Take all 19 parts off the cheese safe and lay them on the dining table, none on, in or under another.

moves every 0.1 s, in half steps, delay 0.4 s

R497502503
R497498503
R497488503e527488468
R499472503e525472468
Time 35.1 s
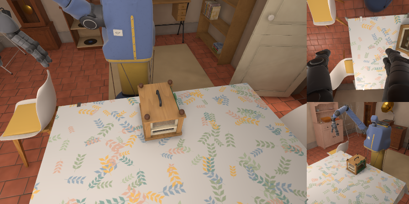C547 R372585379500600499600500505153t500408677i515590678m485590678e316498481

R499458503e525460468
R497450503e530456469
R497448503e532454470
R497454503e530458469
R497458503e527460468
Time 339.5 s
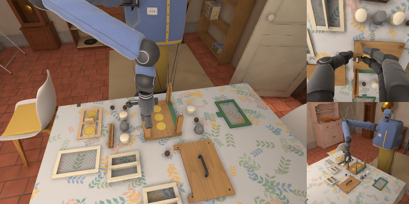C547 R491658361500600500484500599024t500477677i515523678m485523678e402533418

R501496504t500507498i500495499
R501482504m500495499
R501462504
R501434504t500507498
R503410503
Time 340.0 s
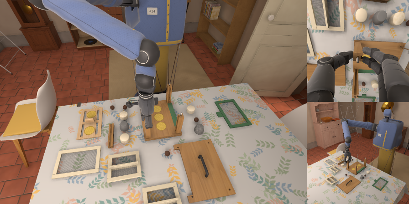C547 R491658361500600500484500599022t500478676i515522677m485522677e402533418

R503396503
R503392503e540444506
R503392501e549424513
R503392501e554418516
R503408503e553434514
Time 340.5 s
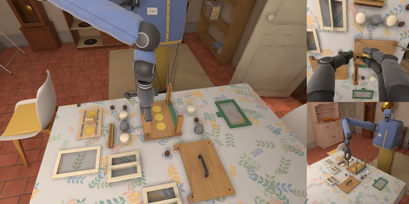C547 R491637361500600500484500599022t500478676i515522678m485522678e400523422

R501428502e548458505
R501464502
R501488502
hold
hold
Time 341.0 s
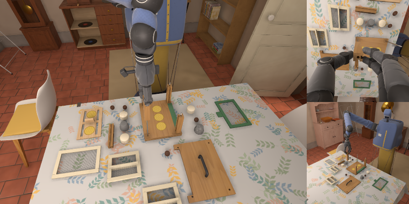C547 R491613361500600500483500599022t500478676i515522678m485522678e403501431

hold
hold
hold
R504500505
hold
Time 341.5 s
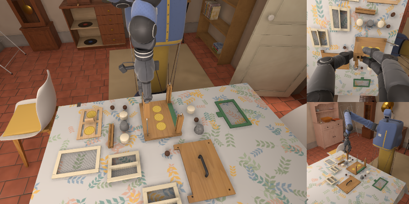C547 R491613361500600500484500599022t500478676i515522678m485522678e404500431

hold
hold
R525498500
R551496496498500501500
R582504492494500500500
R601516492489500499500
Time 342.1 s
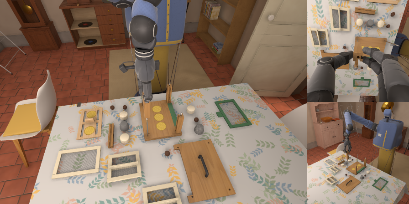C547 R491613361500600500484500599022t500478676i515522678m485522678e404500431

R611524490484500497500e602532458
R613528490480500496500e601532462
R611532490477500495500e597538463
R609534491477500495500e595544464
R611538490477500495500e601548466
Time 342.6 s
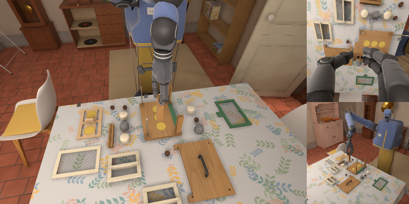C547 R515616357501600492484508598022t500478676i515522678m485522678e419502425

R610540489475500496500e602550470
R609542491475500494500e602552472
R607544492475500494500
R604546490475500494500
R601550492475500496500
